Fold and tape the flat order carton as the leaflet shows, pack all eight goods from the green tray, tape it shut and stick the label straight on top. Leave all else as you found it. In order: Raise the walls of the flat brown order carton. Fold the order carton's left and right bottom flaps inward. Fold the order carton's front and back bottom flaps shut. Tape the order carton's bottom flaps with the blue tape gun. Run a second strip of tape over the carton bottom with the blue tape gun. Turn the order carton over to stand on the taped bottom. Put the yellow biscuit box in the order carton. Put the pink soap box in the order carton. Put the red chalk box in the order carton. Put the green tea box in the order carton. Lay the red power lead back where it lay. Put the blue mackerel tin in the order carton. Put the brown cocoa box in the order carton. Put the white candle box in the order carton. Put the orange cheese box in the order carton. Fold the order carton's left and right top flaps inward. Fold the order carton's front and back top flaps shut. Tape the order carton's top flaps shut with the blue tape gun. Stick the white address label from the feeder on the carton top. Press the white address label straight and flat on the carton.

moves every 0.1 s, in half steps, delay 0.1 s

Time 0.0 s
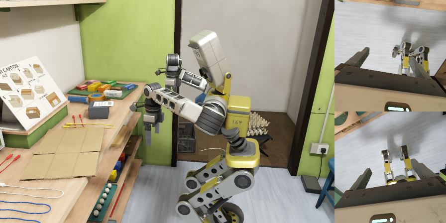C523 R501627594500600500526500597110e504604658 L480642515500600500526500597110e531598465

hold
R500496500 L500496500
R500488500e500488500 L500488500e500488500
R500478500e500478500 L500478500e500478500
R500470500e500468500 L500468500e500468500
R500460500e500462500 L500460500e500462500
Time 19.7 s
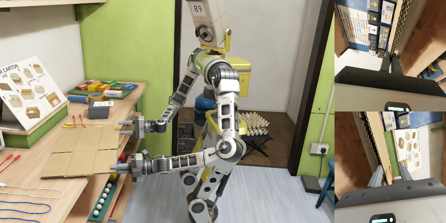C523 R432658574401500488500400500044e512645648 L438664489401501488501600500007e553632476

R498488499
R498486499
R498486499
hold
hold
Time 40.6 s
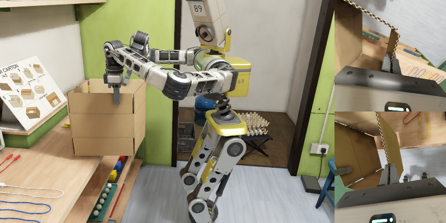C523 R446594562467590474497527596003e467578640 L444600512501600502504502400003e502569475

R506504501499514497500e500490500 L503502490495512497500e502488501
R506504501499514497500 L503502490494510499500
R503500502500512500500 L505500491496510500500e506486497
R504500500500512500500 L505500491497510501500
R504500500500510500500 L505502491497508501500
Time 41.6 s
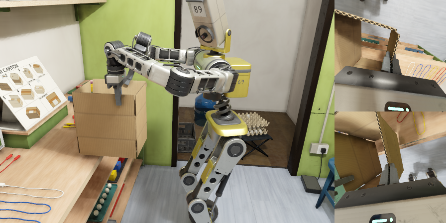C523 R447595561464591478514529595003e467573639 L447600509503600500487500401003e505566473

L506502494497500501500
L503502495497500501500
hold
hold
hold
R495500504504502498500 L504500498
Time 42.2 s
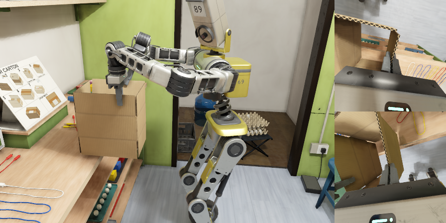C523 R447595561464591478514529595003e467573640 L448601509503600500487500401003e505566473

R491502504505502499500 L508500498495500501500
R486502504 L514500496
R481500505503502499500 L516500496e513492489
R479500504 L518500497
R479502504 L520500498e516488488
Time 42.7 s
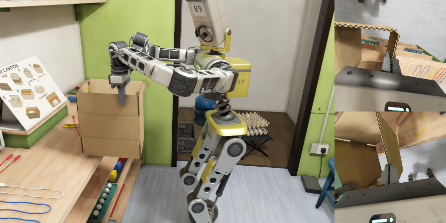C523 R443595561464591479514527595003e467572639 L451600509503600499487499401003e507565471

R479502504 L520500498
R484500504 L517500498
R491502504 L510500499
hold
R497500505
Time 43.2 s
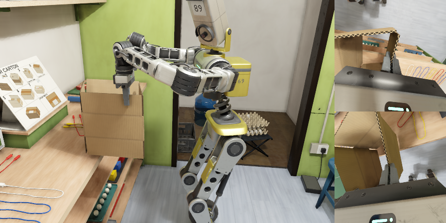C523 R440596560464591479514527595003e467572638 L455600510503600499487499401003e510564469

hold
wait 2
R503500506 L494500494
R510500506 L488500493
R517502507 L482500494
R519502507 L480502495
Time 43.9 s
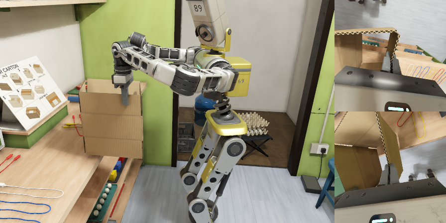C523 R441596561464591479514527595003e467572638 L453600509503600499486499401003e509564470

R519502507 L481502496
R519500504 L481500496
R516500505 L485500498
R511500504 L488500497
R507500504 L492500498
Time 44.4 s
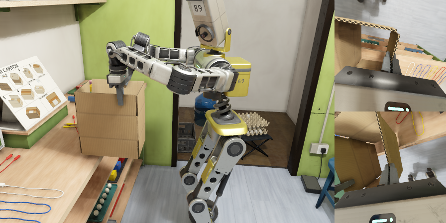C523 R446596561464591479515527595003e467573639 L448600509503600499486499401003e506564473

hold
hold
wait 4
R495500504504502498500 L505502496
R489500503505502499500 L509502496
R483500502507502500500 L516500496
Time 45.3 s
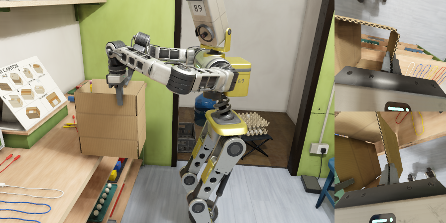C523 R446596561465591480515526595003e467572639 L449601509503600499486499401003e506564473

R476500502507502500500 L523500497
R472500500505502499500 L526500499
R470500499506502497500 L528500500
R470500496508502498500 L531500502
R469500494 L532500505e520496486
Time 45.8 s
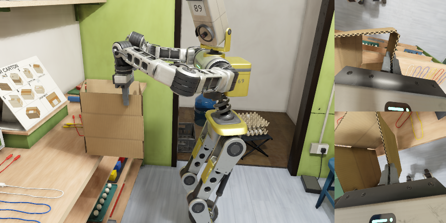C523 R438595559465592485515521597003e467571634 L456600510503600499487499401003e510565469

R467500493505502499500 L531500506
R467500490505502499500 L531500511
R469502489505502499500 L528500511
R472502489 L527500513
R474500490 L524500514
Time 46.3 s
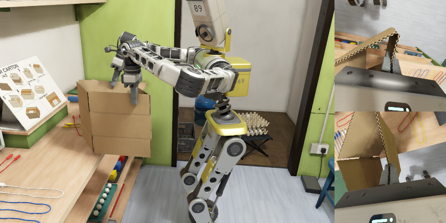C523 R431595556466593487514519597003e468569629 L463601513503600499487499401003e513564467

R477500492 L523500513
R479500493 L519500511
R480500495 L517500510
hold
hold
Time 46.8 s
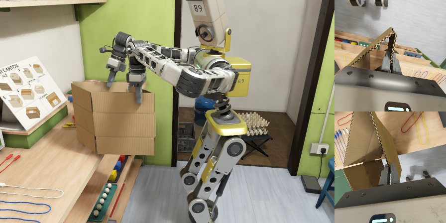C523 R428595552467593487513518597005e469568623 L467601516502600498489499401004e514564466

hold
R489502507
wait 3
R495502513 L503500495
R501500519 L497500489
R508500523 L490500485
R512500523e497496521 L485500482
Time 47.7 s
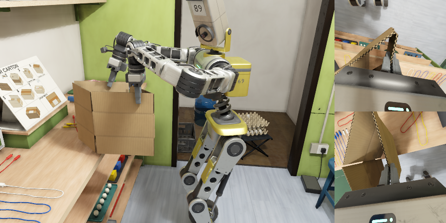C523 R430595554466593487513519597003e468569626 L465600514503600499488499401003e513565466

R518502522 L479502481
R520500521 L476502482
R521500519 L477500484e494492506
R522500517 L477500487
R520500514 L481500489
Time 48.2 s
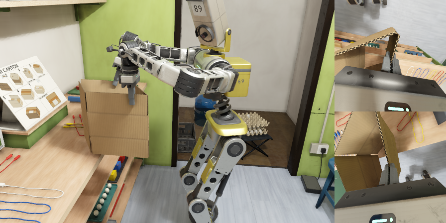C523 R436595558466593487515519597003e468569631 L459600511503600499486499401003e512564468

R516502509 L484500491
R509502508 L491500492
R503500506
hold
hold
hold
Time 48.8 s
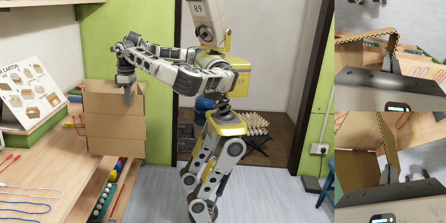C523 R438595559466593487515519597003e468570632 L456600510503600499486499401003e511564468

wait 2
R506500506 L493500496
R514500508 L484500495
R521502507 L480502495
R524502507 L477500496
R523500504e501490503 L477500496
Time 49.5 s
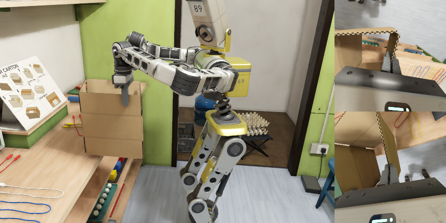C523 R442595559466593487515519597003e468570633 L452601509503600499486499401003e508564470

R521500503 L476500498
R520500502e502482504 L479500497
R517502503 L484500500
L491498499
hold
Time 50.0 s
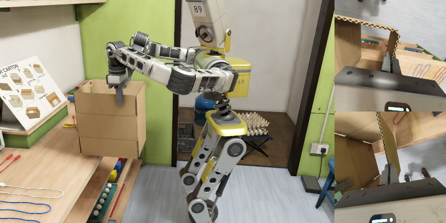C523 R446595559466593487515519597003e468567634 L448601509503600499486499401003e505564473

hold
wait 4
B503500499
B513500498
B527500496
B540500494
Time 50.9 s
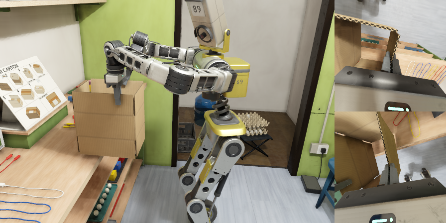C523 R441595559465593487516519597003e463567634 L442600509503600498485499401003e499564473

B550500493
B557499492
B560499492
B559500492
B554500492
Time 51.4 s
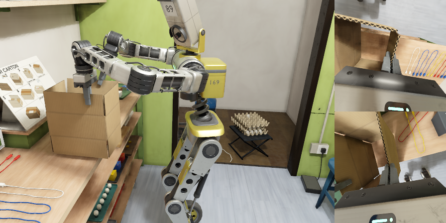C523 R413595560465593488518519596003e440567634 L412601510503600498483499401003e473564472

B546500493
B536500495
L501498498 B523500497
hold
hold
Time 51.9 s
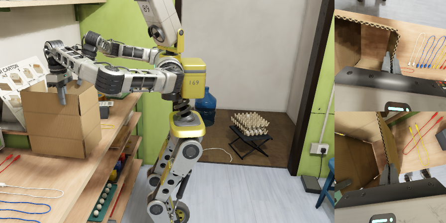C523 R392596560465593489520519596003e418567634 L390601510503600498481499402003e447564471

hold
hold
hold
hold
hold
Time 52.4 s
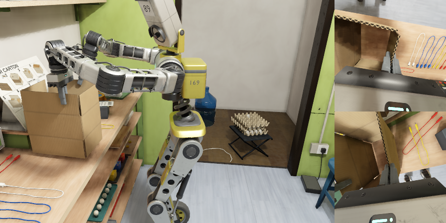C523 R393595560465593489520519596003e418567634 L392601510503600498481499402003e447564471

R504500500500500500500 L504502500500500500500
R507504500503500499500 L510504499
R510506499505500499500 L514506499
R512508500507500500500e502484492 L516508500
R512508500507500500500 L518510501
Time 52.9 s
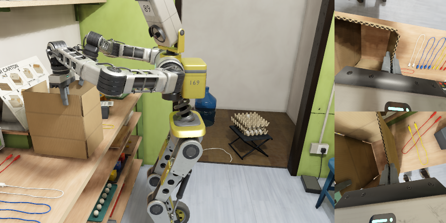C523 R395596560466593491520517597003e418567633 L394602510503600499481499402003e448565470

R510508499507500500500e503482490 L518508501500498500500
R510506499507500500500 L514506499
R507506500505502499500 L512506500
R503506502 L507508500500500500500
R500508500 L503508499
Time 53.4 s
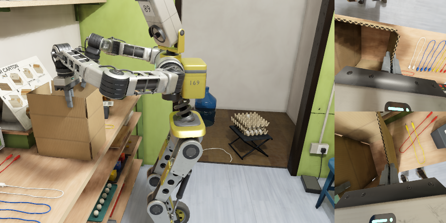C523 R397598559467594496520511597003e419564631 L398604510503600499481500402003e451566467

R500508500 L500508500
R500508500 L500506500
R499506502 L500506500
R499504502 L500506500
hold
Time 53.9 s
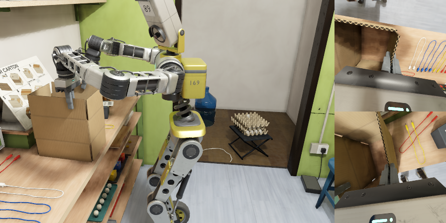C523 R397600559466594496520511597003e419565631 L398606510503600499481500402003e451567467

R500502500
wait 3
R499500502 L498504499
R500500504 L497504501 B499500503
R499500506501502498500 L496504502 B499500506
R500500504 L498504503498500499500 B500500508
R498502508501504498500 L496504507498502499500 B501500510
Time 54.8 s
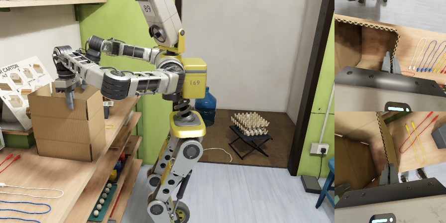C523 R397600559466594496519511597003e418565631 L398606510502600500482500402003e452567466

R497502512 L491504511 B500500513
R497500517501504498500 L490504513499504497500 B500500516
R499500518501506498500 L491504516499504497500 B500500518
R497500521501506498500 L489504519498506499500 B500500519
R494502527501508498500 L486504524498506499500 B500500520
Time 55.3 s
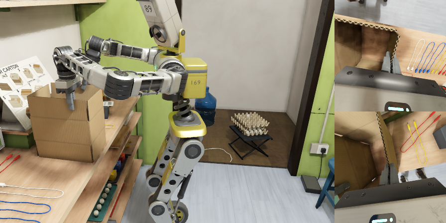C523 R398600557466594496517511598003e415565629 L400606508502600500483500401003e455567466

R493502528501508498500 L483504525498506499500 B500500522
R495500529501508498500 L482504527498506499500 B500500523
R494500531501510498500 L481504528499508497500 B500500523
R494500534501510498500 L480504530498508499500e473492526 B500500522
R493502535501510498500 L479504532498508499500 B500500522
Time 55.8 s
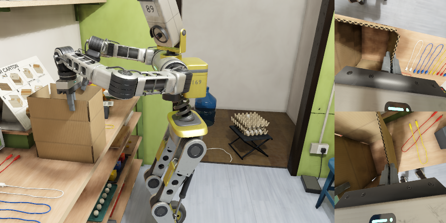C523 R398600555466594495516511598003e410566627 L401606506502600500485500401003e459566468

R493500535501510498500 L479504532498508499500 B500500522
R493500533501510498500 L480504530498508499500 B500500521
R494500531501510498500 L479504529498508499500 B500500520
R494500531501510498500 L481504528498508499500 B500500518
R495500529501508498500e500496523 L482504527498506499500 B500500516
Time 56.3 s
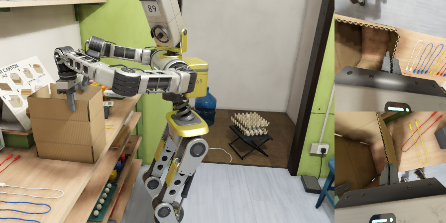C523 R398600555466594495516511598003e406567627 L401606506502600500485500401003e460565471

R493500528501508498500 L481504526498506499500 B500500513
R495500525501508498500 L483504522498506499500 B500500511
R496500523501506498500 L486504520498506499500 B500500509
R496500519501506498500 L488504516 B500500506
R496500514 L490504513498504499500 B500500503
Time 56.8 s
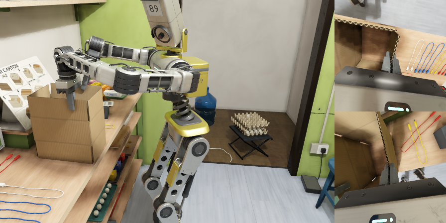C523 R398600557466594495517511598003e404567628 L400606508502600500483500401003e460565473

R497500512501504498500 L492504509
R499500509 L495504509
R500500507 L497504505
R500500504
R498500503501504498500 L497504501499502497500
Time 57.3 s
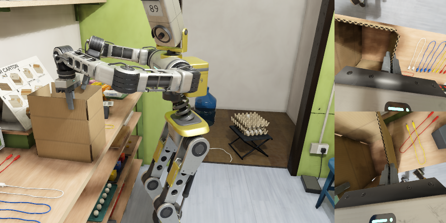C523 R397600559466594496519511598003e404567630 L398606510502600499482500402003e459565475

hold
hold
hold
R500498500498500499500 L500500500500500500500
hold
hold
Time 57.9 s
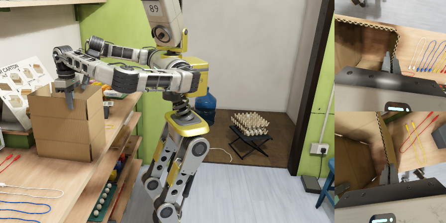C523 R397600559466594496519512597003e404567630 L398606510502600500481500402003e459565476

hold
R500498500498500499500
hold
hold
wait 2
R500502500500500500540 L500500500500500500540
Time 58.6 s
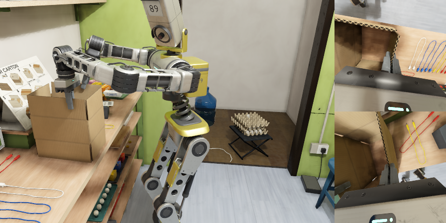C523 R397600559466594495519512597003e404567631 L398606510503600500481500402003e458565476

R500502500500500500540 L500500500500500500540
R500500500501500498540 L500500500500500500540
R500500500501500498527 L500500500500500500527
hold
hold
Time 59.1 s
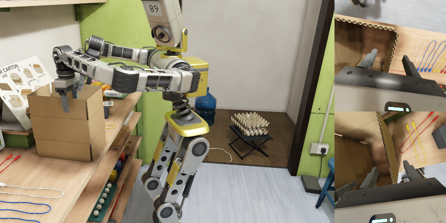C523 R397600559466594495519512597070e404567630 L398606510503600500481500402070e458565476

R500494500 L500496500
R503482499502502501500e505472499 L500486500
R498470499e508454502 L500476500
R492462498498500499500e509454508 L500468500
R482462499495498497500e509464512 L501464503501500503500
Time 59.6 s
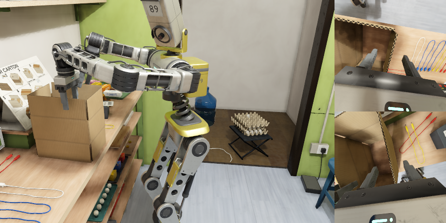C523 R397595559466594496520511597070e405562630 L398602510503600500481500402070e458564476

R469472498492498493500 L503460506502500508500
R457480494492498493500 L507458508503500515500
R454490492492498493500 L512468511502500520500
R453496489491498495500 L515480513502500520500
R450498487493498496500 L519490515503500518500
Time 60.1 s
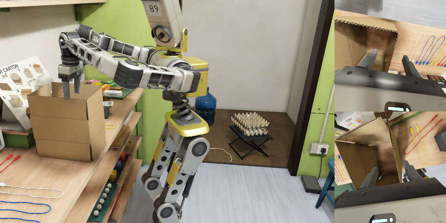C523 R387590558472595489519517597070e406559632 L400592512490600502481500402070e462560474

R448498486493498496500 L522496517503500518500
R446498485493498496500 L527500518503500518500
R442498485493498496500 L530500520504500516500
R440498484493500496500 L533500523504500516500
R439498481493500496500 L535500523504500516500
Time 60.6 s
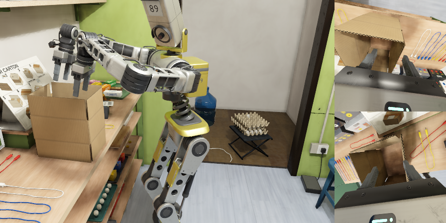C523 R371589554477596482518522596070e405561629 L407591517473596505481500402070e469561466

R439498479495498497500e503494463 L538500522503500515500e528498479
R440500480495498497500 L539500525504500514500
R442498480 L539498525503500511500
R443500479497500498500 L537498524503502511500
R446498478497500498500 L536498521503502511500
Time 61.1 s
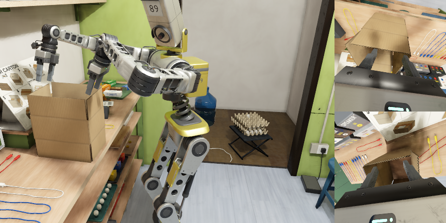C523 R355589548480596478518526595070e406560617 L418591524460591507481500402070e475562461

R454498480 L535500520502500508500
R462498485497500501500 L529500517500500507500
R471500490 L524500514501500505500
R484500495 L514500508
R495500497 L505500503
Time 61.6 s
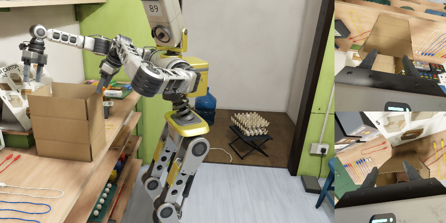C523 R345589544482595476518528594070e413557595 L426591529453588509481500402070e479561459

hold
hold
hold
hold
R497520498 L499518502499500502500
R497542498 L497536501
